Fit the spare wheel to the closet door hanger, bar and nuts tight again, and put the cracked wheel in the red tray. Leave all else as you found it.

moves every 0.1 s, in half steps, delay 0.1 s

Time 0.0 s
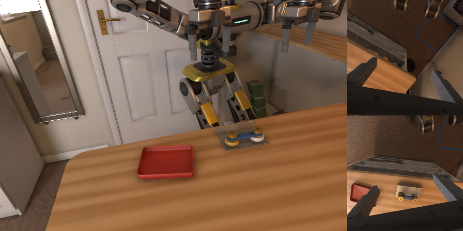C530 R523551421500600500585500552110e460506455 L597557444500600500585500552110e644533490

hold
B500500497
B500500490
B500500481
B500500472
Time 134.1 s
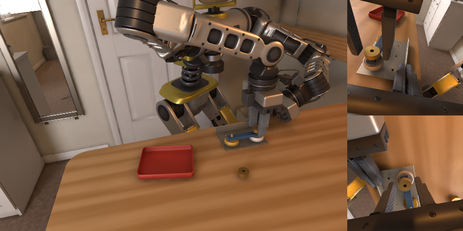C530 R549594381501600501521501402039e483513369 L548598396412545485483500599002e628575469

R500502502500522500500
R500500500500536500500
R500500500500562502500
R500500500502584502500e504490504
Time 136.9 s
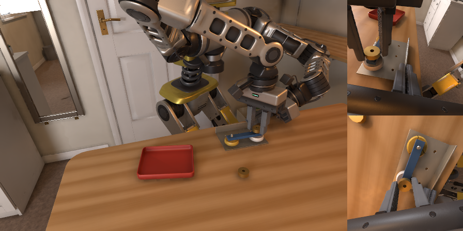C530 R549594381501600501433500574025e486504373 L548598397412545485484500599003e628575470

R500500502500500500496
hold
R500500500500500500496
hold
hold
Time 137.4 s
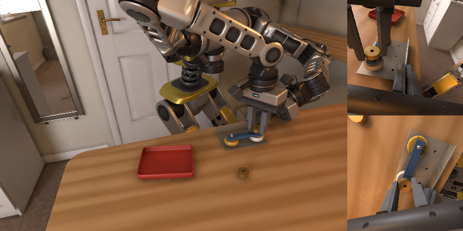C530 R549594381501600501433500574025e486504372 L548598397412545485484500599003e628575470

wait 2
R500500500500492500500
R500500500500474500500
R500500500500462500500
R500500500500460500500
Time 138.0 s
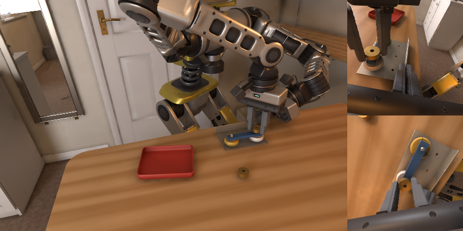C530 R549594381501600501424500565025e486505372 L548598397412545485484500599003e628575469

R500500500500460500500
R500500500500460500500
R500500500500460500500
R500500500498460498500
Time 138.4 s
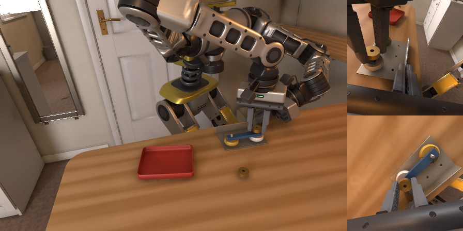C530 R549594381500600501408500539025e486506371 L548598397412545485484500599002e628575469

R500500500498460498500
R500500500500460500500
R500500500500460500500
R500500500500460500500
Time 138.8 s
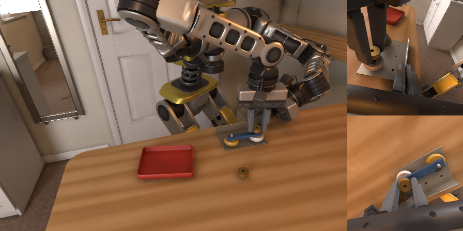C530 R549594381500600501400500509025e485507371 L548598397412545485484500599002e628575469

R500500500500460500500
R500500500500464498500
R500500500500478498500
hold
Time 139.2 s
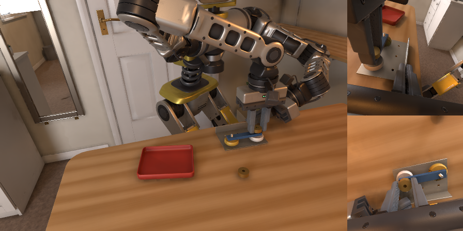C530 R549594381501600501402501481025e484508370 L548598397412545485484500599002e628575469

hold
R500500502500492500500
R500500500500454500500
R500500500500412498500
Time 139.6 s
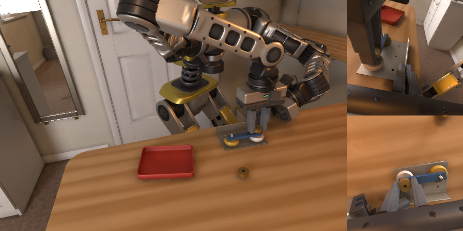C530 R549594381500600501404501472025e485508370 L548598397412545485484500599002e628575469

R500500500500394498500
R500500500500392498500
R500500500500392498500
R500500500500390498500
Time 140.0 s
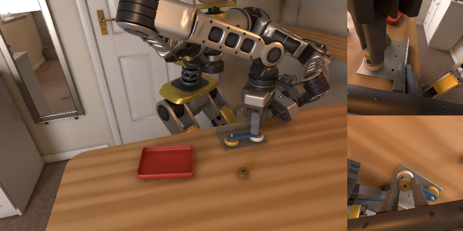C530 R549594381500600501453501412025e484511369 L548598397412545485484500599002e628575470

R500500500500390498500
R500500500500416498500
R500500500500460498500
hold
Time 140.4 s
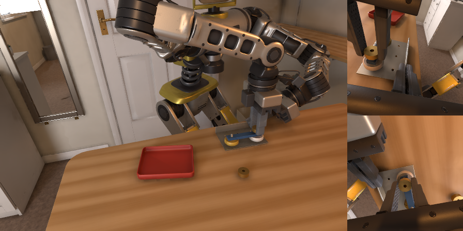C530 R549594381501600501519501402025e483513368 L548598397412545485484500599002e628575469

hold
R500498500
R500496500
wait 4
R500498500
hold
hold
R500498500500500500515
R500498500500500500514
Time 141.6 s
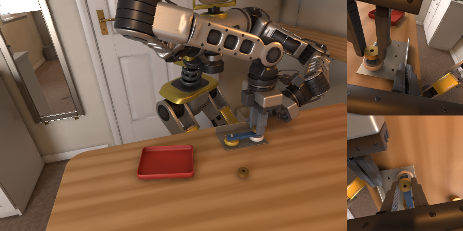C530 R549594381501600501521501402027e482513368 L548598396412545485484500599002e628575469

hold
hold
hold
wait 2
R500502502500506500500
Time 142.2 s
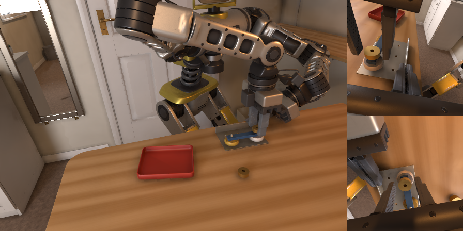C530 R549593381501600501521501402039e482513368 L548598396412545485484500599002e628575469

R500502502500512500500
R500500502500522500500
R500500500500536502500
R500500500502562502500
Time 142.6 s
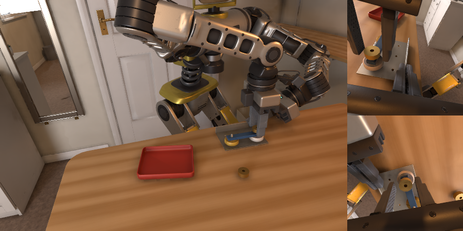C530 R549594381501600501507501400039e482512369 L548598396412545485483500599002e628575469

R500500500502584500500e502490504
R500500500500594500500
R500500500500598502500
R500500500502598502500e506488506
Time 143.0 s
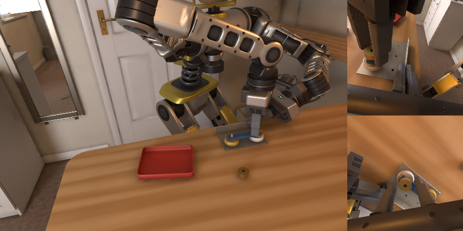C530 R549594381501600501446502416039e484510370 L548598396412545485483500599002e628575470

R500500500502598502500
R500500500500598502500
R500500500500596502500e508482510
R500500500500596500500e500498502
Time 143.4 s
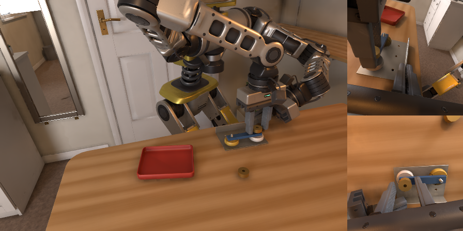C530 R549594381501600501403501475039e485506372 L548598397412545485483500599002e628575470

R500500500500598500500e498504498
R500500500502598502500
R500500500502594502500e504496502
R500500500500576502500e496506496
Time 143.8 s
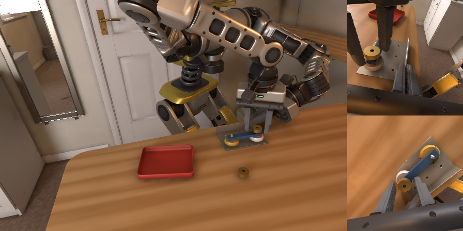C530 R549594381501600501412500548039e486505372 L548598397412545485483500599002e628575469

R498502500500554500500
R500500500500530500500
hold
hold
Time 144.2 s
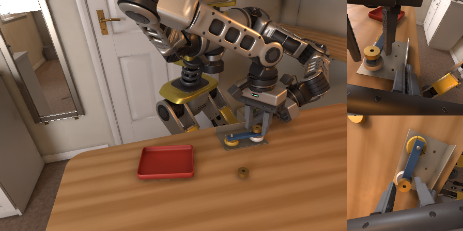C530 R549594381501600501434500575039e486505372 L548598397412545485483500599002e628575470

hold
R500500500500500500496
hold
R500500500500500500496
hold
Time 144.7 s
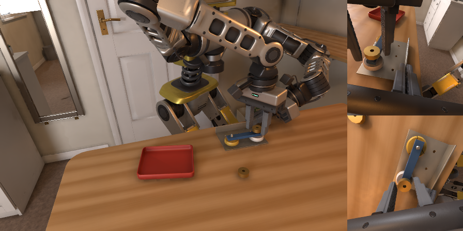C530 R549594381501600501434500575035e486505372 L548598397412545485483500599002e628575470

R500500500500500500496
hold
R500500502500500500496
hold
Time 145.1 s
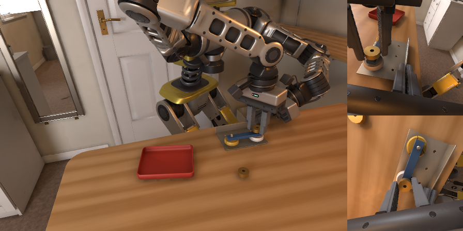C530 R549594381501600501434500575027e486505372 L548598397412545485484500599002e628575469

R500500502502498500496
hold
R500500500500500500496
hold
